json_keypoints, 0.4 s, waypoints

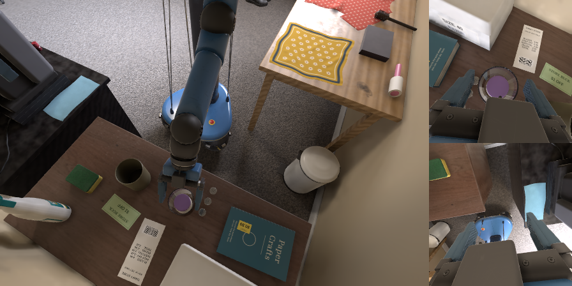R 683 -216 1144, 0 0 -100, 0 -100 0, 94. L 740 377 969, 62 17 -77, 28 -96 1, 94. Camera 790 501 1566, -39 -18 -90, -46 89 2
{"right": {"points": [682.8, -215.7, 1264.4, 682.8, -158.7, 1144.4, 682.7, -272.7, 1144.4]}, "left": {"points": [665.5, 356.1, 1060.5, 755.4, 322.3, 968.9, 723.9, 431.5, 968.2]}}

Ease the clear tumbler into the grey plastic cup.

{"right": {"points": [682.7, -215.5, 1264.3, 682.7, -158.5, 1144.3, 682.7, -272.5, 1144.3]}, "left": {"points": [664.0, 354.9, 1054.0, 753.5, 323.0, 962.4, 723.1, 428.4, 961.7]}}
